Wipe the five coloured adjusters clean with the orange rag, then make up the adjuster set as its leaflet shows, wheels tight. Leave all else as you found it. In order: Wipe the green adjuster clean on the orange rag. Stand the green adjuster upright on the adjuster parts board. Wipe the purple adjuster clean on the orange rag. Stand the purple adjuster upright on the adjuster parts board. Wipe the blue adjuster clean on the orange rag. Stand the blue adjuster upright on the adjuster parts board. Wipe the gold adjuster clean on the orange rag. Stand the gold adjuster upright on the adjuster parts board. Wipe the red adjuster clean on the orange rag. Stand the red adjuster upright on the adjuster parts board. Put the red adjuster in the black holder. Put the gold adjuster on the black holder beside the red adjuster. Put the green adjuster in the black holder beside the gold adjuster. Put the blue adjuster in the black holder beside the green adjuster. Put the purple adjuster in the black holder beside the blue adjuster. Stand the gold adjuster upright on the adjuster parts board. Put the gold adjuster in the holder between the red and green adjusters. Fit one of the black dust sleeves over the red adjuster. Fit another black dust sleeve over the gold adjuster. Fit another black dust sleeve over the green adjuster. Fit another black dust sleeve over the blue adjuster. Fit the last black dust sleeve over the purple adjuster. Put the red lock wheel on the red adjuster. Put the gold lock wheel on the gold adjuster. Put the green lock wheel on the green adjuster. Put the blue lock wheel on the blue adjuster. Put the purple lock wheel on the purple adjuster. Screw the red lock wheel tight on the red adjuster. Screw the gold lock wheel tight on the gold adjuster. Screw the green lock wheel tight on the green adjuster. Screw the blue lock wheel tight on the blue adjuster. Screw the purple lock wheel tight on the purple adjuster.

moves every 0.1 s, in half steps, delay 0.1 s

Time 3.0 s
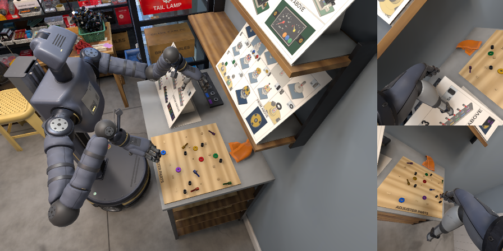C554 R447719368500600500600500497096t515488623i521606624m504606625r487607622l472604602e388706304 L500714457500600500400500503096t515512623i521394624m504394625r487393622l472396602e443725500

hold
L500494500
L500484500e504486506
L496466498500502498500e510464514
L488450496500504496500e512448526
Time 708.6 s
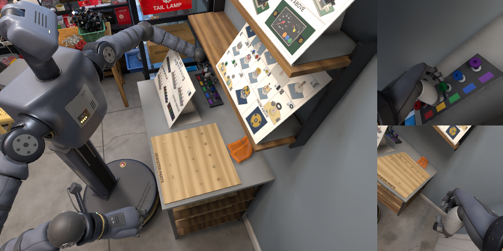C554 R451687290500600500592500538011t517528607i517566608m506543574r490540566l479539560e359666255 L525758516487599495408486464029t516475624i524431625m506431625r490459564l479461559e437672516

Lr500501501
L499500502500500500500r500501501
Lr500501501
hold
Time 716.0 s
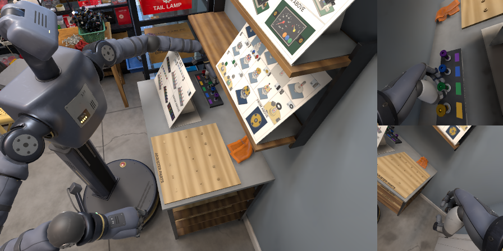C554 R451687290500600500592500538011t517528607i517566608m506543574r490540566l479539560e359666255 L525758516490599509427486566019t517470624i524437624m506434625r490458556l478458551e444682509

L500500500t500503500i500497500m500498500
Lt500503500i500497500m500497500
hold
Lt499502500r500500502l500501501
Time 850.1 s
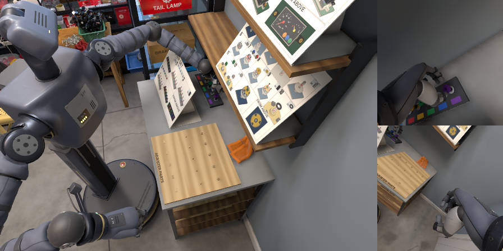C554 R451687290500600501592500539011t517528607i517566608m506543574r490540566l479539560e359666255 L535752490492600496410491457029t515475624i524431625m506431625r490459566l479461560e449668510

hold
hold
hold
hold
L500504500t500506500i500494500m500494500
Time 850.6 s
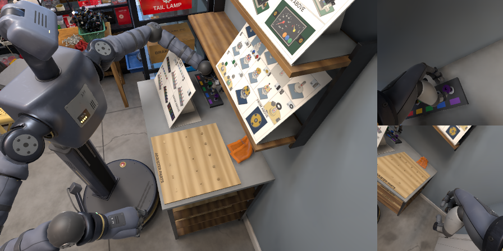C554 R451687290500600501592500539011t517528607i517566608m506543574r490540566l479539560e359666255 L535752490493600496412492454029t515475624i524431625m506431625r490459566l479461560e449669510

L499510502
L500516500
L500518500
L500518500
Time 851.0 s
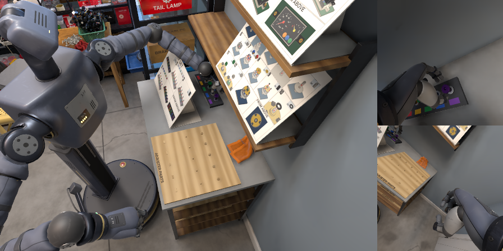C554 R451687290500600500592500538011t517528607i517566608m506543574r490540566l479539560e359666255 L535755490493600496412492454041t515481624i524425625m506425625r490459566l479461560e449670510

L500518500
L501516498
L500512500
hold
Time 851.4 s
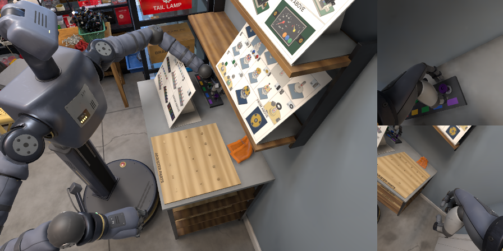C554 R451687290500600500592500538011t517528607i517566608m506543574r490540566l479539560e359666255 L535758490493600496412492454041t515481624i524425625m506425625r490459566l479461560e450671509

hold
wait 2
Lt500496500i500504500m500504500
L500500500t500495500i500505500m500505500
Li500505500m500505500
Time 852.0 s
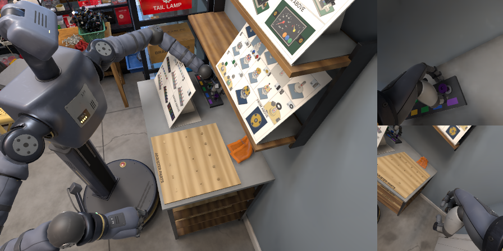C554 R451687290500600500592500538011t517528607i517566608m506543574r490540566l479539560e359666255 L535758490493600496412492454035t515478624i524428625m506428625r490459566l479461560e450671509

Lt500497500i500505500m500505500
Lt500497500i500505500m500505500
Li500505500m500505500
Lt500497500i500505500m500505500
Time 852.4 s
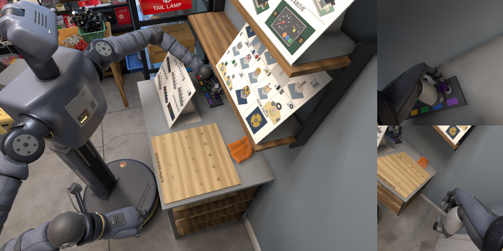C554 R451687290500600500592500538011t517528607i517566608m506543574r490540566l479539560e359666255 L535758490493600496412492454026t515475624i524434625m506434625r490459566l479461560e450671509

Lt500497500i500505500m500505500
Lt500496500i500505500m500505500
Lt500501500i499500500m500506500
Lt500496499i499502499m500501499
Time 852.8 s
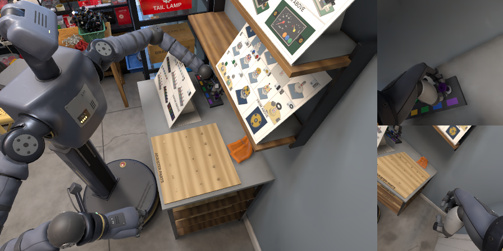C554 R451687290500600501592500539011t517528607i517566608m506543574r490540566l479539560e359666255 L535758490493600496412492454021t515475625i524438626m506439626r490459566l479461560e450671509

Lt501491498i499503499m500502498r500500497l500500497
Lt501492498m500500498
Lt501494499m500502499r500500497
Lt500495499i500504499r500500497l501500498
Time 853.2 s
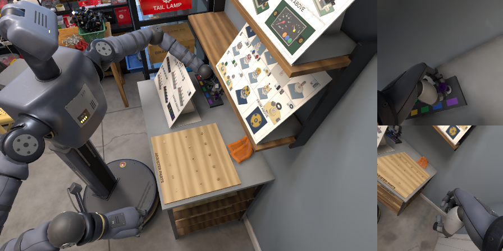C554 R451687290500600500592500539011t517528607i517566608m506543574r490540566l479539560e359666255 L535758490493600496412492454021t515473624i524437626m506438625r490460563l479461557e450671509

Ll501499498
Lr500499498
Lt500496499i499503499l500500499
Lt500499500i500501500m500501500r500500501l500501500
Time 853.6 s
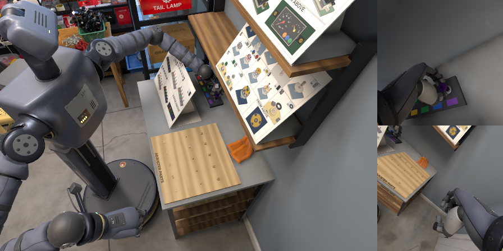C554 R451687290500600500592500538011t517528607i517566608m506543574r490540566l479539560e359666255 L535758490493600496412492454021t515474624i524438626m506438625r490459561l479460555e450671509

Lt500501500i500499500m500499500l500501501
Lt500502500i500497500m500497500
Lt500503500i500496500m500496500
Lt500503500i500496500m500496500
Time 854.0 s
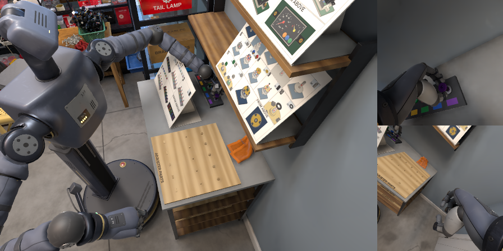C554 R451687290500600501592500538011t517528607i517566608m506543574r490540566l479539560e359666255 L535758490493600496412492454026t515476624i524435626m506436625r490460562l479461556e450671509

Lt500501500i500495500m500495500r500500502l500500502
Lt500499500i500497500
Lr500500502
Lr500500502l501500502
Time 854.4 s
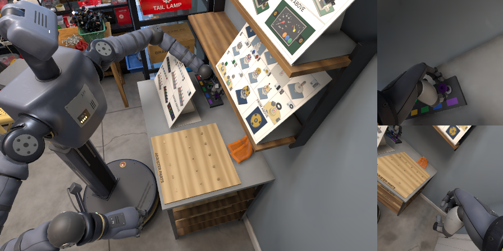C554 R451687290500600500592500539011t517528607i517566608m506543574r490540566l479539560e359666255 L535758490493600496412492454031t515476624i524431626m506431625r490460564l478461558e450671509

Lr500500502
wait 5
L500496500
L500492500
L499480497
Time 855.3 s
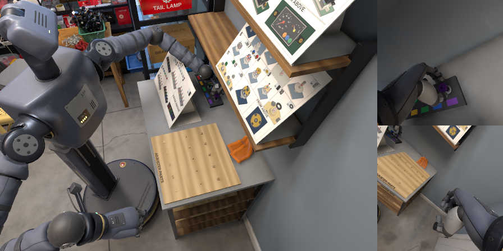C554 R451687290500600500592500539011t517528607i517566608m506543574r490540566l479539560e359666255 L535758490493600496412492454030t515476624i524431626m506431625r490460566l479461559e450671509

L501468492500504500500
L507456481501512496500
L511452466504520495500
L507454441505530491500
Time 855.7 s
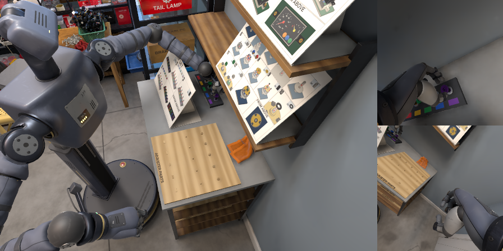C554 R451687290500600500592500539011t517528607i517566608m506543574r490540566l479539560e359666255 L536751487494600497409494459030t515476624i524431626m506431625r490460566l479461559e449668510

L500462419503536491500
L489470409500536494500
L484478411499532497500
L487486438501522498500e508492496
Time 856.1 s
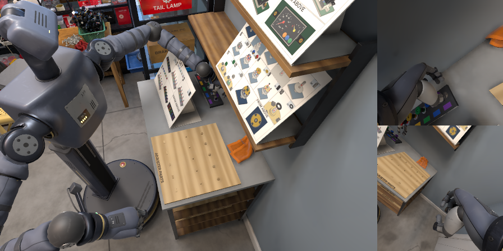C554 R451687290500600501592500539011t517528607i517566608m506543574r490540566l479539560e359666255 L535743470499600500402499482030t515476624i524431626m506431625r490460566l479461559e449668510

L495490468500512500500e505494498
L499494491e500498500
L499500497
hold
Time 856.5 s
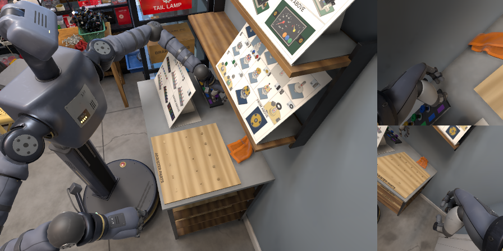C554 R451687290500600501592500538011t517528607i517566608m506543574r490540566l479539560e359666255 L534741464500600500400500490030t515476624i524431626m506431625r490460566l479461559e450667510

hold
hold
L499496497
L497490486499500497500
L496482471500498496500
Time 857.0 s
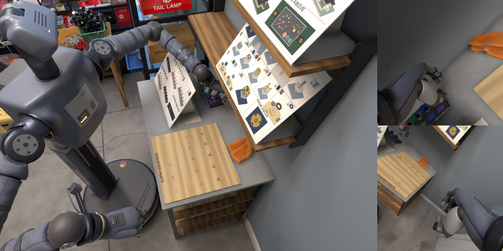C554 R451687290500600501592500539011t517528607i517566608m506543574r490540566l479539560e359666255 L534741463500600500400500490030t515476624i524431626m506431625r490460566l479461559e450667510

L492474448502496494500
L489466426503494492500
L495456409
L503446405501498498500
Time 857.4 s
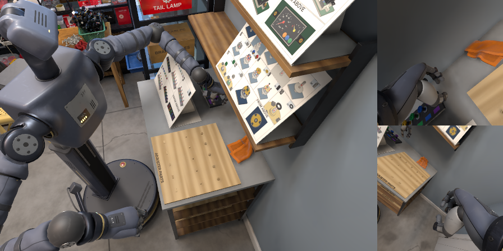C554 R451687290500600500592500538011t517528607i517566608m506543574r490540566l479539560e359666255 L532735451504600501401504487030t515476624i524431626m506431625r490460566l479461559e454669506

L500440413e544498461
L486440429499498502500
L460440451
L438442473499500504500
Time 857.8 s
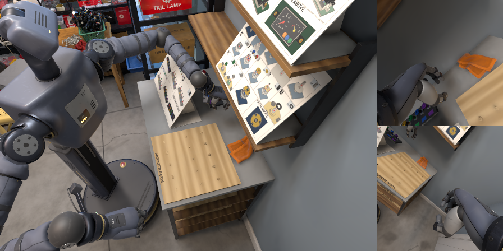C554 R451687290500600501592500538011t517528607i517566608m506543574r490540566l479539560e359666255 L531722434504600501401504486030t515476624i524431626m506431625r490460566l479461559e461668500

L422442492
L414440502499502504500
L412440508
L414444509500502504500
